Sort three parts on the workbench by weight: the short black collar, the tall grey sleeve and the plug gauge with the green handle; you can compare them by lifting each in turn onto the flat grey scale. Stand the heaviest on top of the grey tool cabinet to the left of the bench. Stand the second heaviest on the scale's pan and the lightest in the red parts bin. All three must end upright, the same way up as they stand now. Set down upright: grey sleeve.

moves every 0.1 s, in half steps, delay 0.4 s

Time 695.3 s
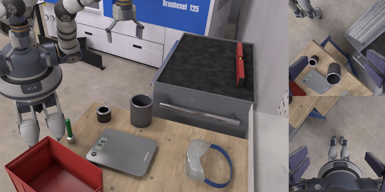C536 R393623464500600500410500457120e328580459 L483607499500600500590500543120e423580505

hold
L505500490497498499500
L512502474491496496500
L522504448484494494500
L531504426478492488500
L539502409471490485500
L546502400469490484500e513514483
L546504397468490483500e510516479
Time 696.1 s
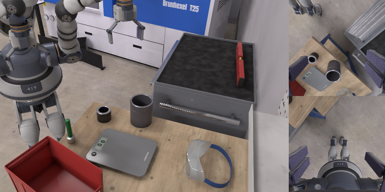C536 R393623464500600500410500457120e327580459 L485608495502600496589500545120e424580505

L547504395468488480500e505516478
L547502395468488480500e501520476
L547500395467488478500
L544502398467488478500
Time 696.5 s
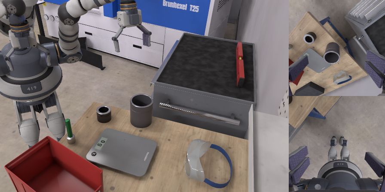C536 R393623464500600500410500457120e327580459 L494608476513597478586500551120e427583503

L543502404470488479500
L535500421475492483500
L525498442481494486500
L515498467487496491500
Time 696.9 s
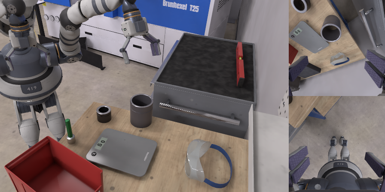C536 R393623464500600500410500457120e327580459 L504609455528588461581500558120e430587498

hold
hold
hold
hold
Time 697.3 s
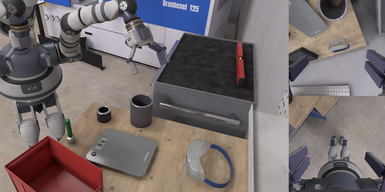C536 R393623464500600500410500457120e328580459 L510609441539578451578500563120e431590494

L500502496
L499504484494504502500
L498508471488506503500
L497512457480508506500
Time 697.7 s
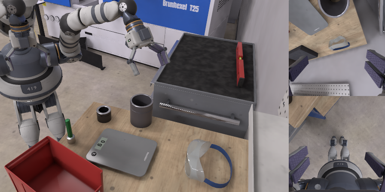C536 R393623464500600500410500457120e328580459 L511609440540577450578500563120e430591493

L491516442474510507500
L489516431466512510500
L487514423459510514500
L482510416454508517500
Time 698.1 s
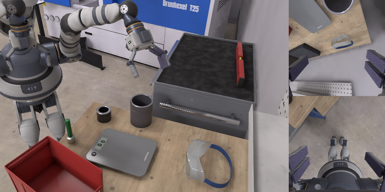C536 R393623464500600500410500457120e328580459 L511611436538574444579505560120e431591493

L479510414452504521500e513502506
L477508415449496525500e515498509
L476510421448490530500e514498508
L476518425454484539500e517502508
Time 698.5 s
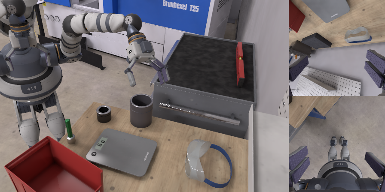C536 R393623464500600500410500457120e327580459 L509614421527560425582526551120e433592493

L476528432461476546500e520502509
L472544437469472555500e523506507
L468552447479470563500e527510504
L466554450486468571500e534516505
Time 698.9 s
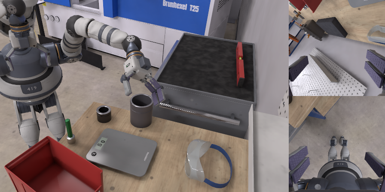C536 R393623464500600500410500457120e328580459 L504616403521535409573556538120e436593494

L466550458489464576500e538522504
L472534468487460577500e539522506
L483520480484458576500e539526506
L494500494483456575500e540524508
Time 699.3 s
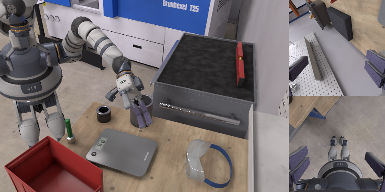C536 R393623464500600500410500457120e327580459 L499625390528526408535587535120e441594495

L503496508483454575500e540526510
L513480520482450573500e537522514
L520482532483448570500e536526512
L528474544482448568500e535522518
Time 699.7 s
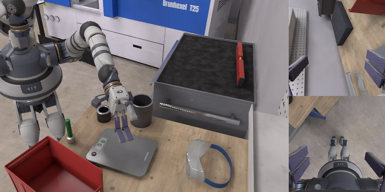C536 R393623464500600500410500457120e327580459 L494632384538534414475593526120e449599496

L534482554483448567500e532522517
L540478562484448565500e528516518
L539484570488450560500e527518516
L538490571489452554500e525518517
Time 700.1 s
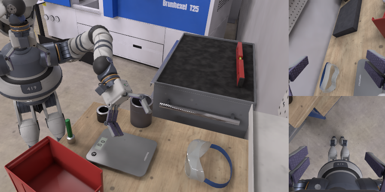C536 R393623464500600500410500457120e327580459 L497628389547546425427568495120e456604499

L535492570492456550500e521514515
L530496566493460545500e519514512
L525498562494464539500e516510511
L522502557496468535500e514510510
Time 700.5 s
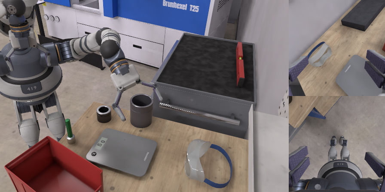C536 R393623464500600500410500457120e328580459 L504624403549560436413527459120e463608503

L518504548499474529500e507506507
L513500535500480522500e504506502
L506502525501488513500
L504502514500494507500
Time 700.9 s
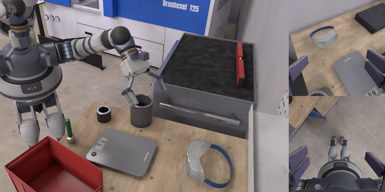C536 R393623464500600500410500457120e327580459 L510623417545571445425496434120e468611507

hold
hold
L499500498502500499500
hold
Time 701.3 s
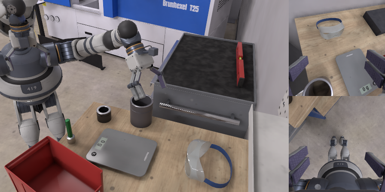C536 R393623464500600500410500457120e327580459 L512623424541576450435485425120e469612509

L499500503
L494506513501502497500
L487516527500506496500
L478528547500510493500
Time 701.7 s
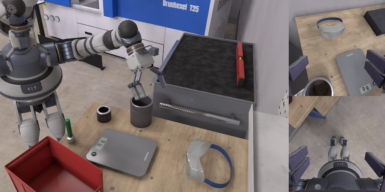C536 R393623464500600500410500457120e328580459 L512623424541576450435485425120e470612509

L471538563504514491500
L464544575504516488500
L462546578504518488500
L464544575504518491500
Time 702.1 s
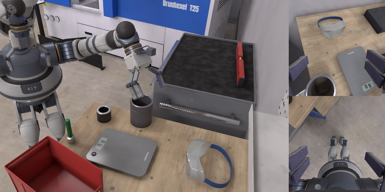C536 R393623464500600500410500457120e328580459 L510625428542575449433487427120e472614514

L471540566505514492500
L477532550504510495500
L483520532502508496500
L491510515
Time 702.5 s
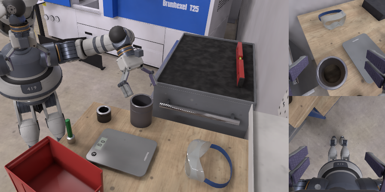C536 R393623464500600500410500457120e327580459 L504633441543572446425495434120e480621533

hold
hold
hold
L504512495
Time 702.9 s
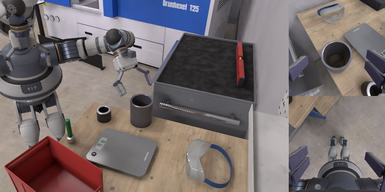C536 R393623464500600500410500457120e328580459 L498640452543570443420500440120e482627546

L510526489
L515542483
L518548479
L517550478
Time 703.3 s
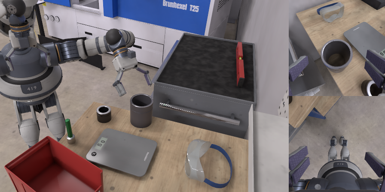C536 R393623464500600500410500457120e328580459 L498640453542570443420500440120e482627546

L515546479
L513538483
L510528486500500500500
L505516492
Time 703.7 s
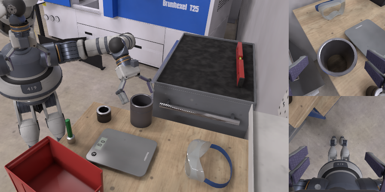C536 R393623464500600500410500457120e328580459 L501649449542571443420500440120e483629545

L501506497
hold
L500500500500500500460
L500500500500500500460
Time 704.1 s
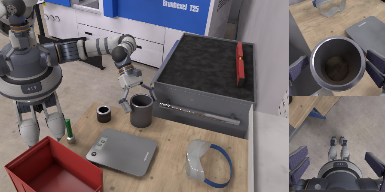C536 R393623464500600500410500457120e328580459 L504655446542571444420500440120e483631544

L500500500500500500460
hold
L500500500500500500471
hold
L500498500
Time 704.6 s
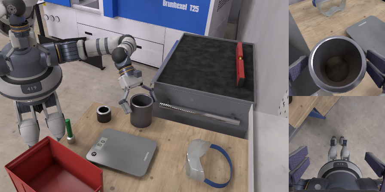C536 R393623464500600500410500457120e328580459 L504656445542571443420500440119e483631543

L500482500
L500466500
L499452498
L498454501
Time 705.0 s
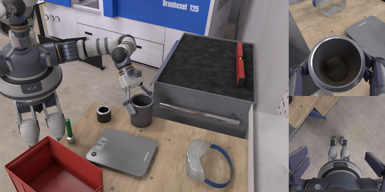C536 R393623464500600500410500457120e328580459 L504656445542571443420500440091e483631543

L498468501
hold
hold
hold
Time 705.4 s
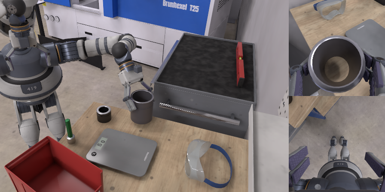C536 R393623464500600500410500457120e328580459 L504651445542571444420500440091e483629542

L492496484500502500500
L485494465e499494468
L475492438500504500500e494488442
L467492419499508498500
L462490406499508498500
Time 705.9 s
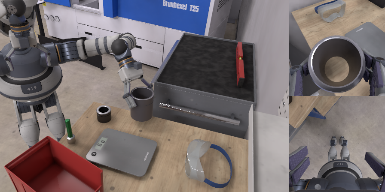C536 R394623464500600500410500457120e328580459 L504647445542571444420500440091e483628542

L460488400499508498500
L459488398499508498500
L458490401497508499500
L463492412497508499500
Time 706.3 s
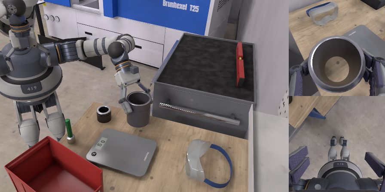C536 R394623464500600500410500457120e328580459 L500647433540571442418500443091e481625531

L469500425497508499500
L479516452
L489530476
L498528494
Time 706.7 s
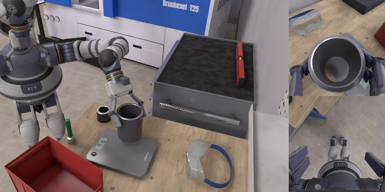C536 R393623463500600500410500457120e328580459 L492645412537572441415500447091e475621511

L500524500500500500515
hold
L498502501
hold
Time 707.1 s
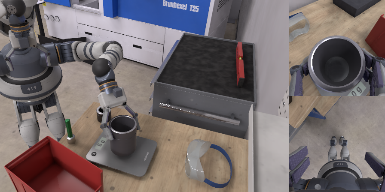C536 R393623463500600500410500457120e328580459 L488648401535571439413500450091e470623502

hold
hold
hold
hold
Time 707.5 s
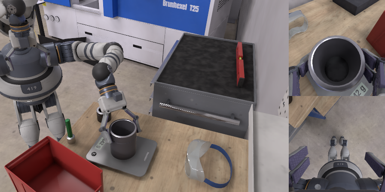C536 R393623464500600500410500457120e328580459 L488651400535570438413500450106e470624502

L500500500500500500472
hold
hold
hold
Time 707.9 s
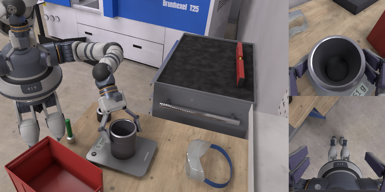C536 R393623464500600500410500457120e328580459 L488652400535571439413500450106e470624502

hold
hold
L500492500
L500478500
